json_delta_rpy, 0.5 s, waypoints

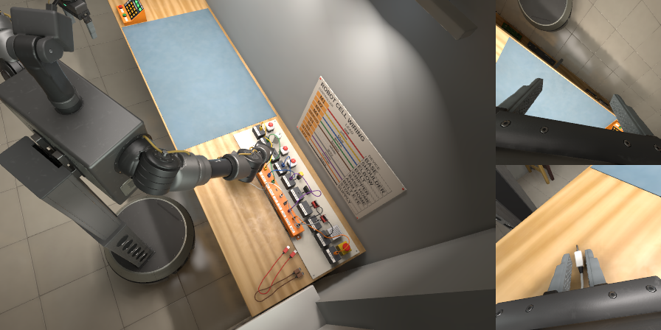R 424 -237 23, -34 64 -69, 88 47 0, 23. L 368 436 512, 0 0 -100, 0 100 0, 110. Base. Camera -103 -585 1360, 42 18 -89, 59 -80 11

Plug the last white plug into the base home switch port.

{"right": {"position": {"x": -0.4, "y": -0.5, "z": -5.0}, "rotation": {"roll": -0.2, "pitch": -0.1, "yaw": 0.0}, "grip": 0.00}, "left": {"position": {"x": -0.3, "y": -0.5, "z": 0.5}}, "base": {"forward": 0.1, "left": -0.1, "turn_left": 0.0}}
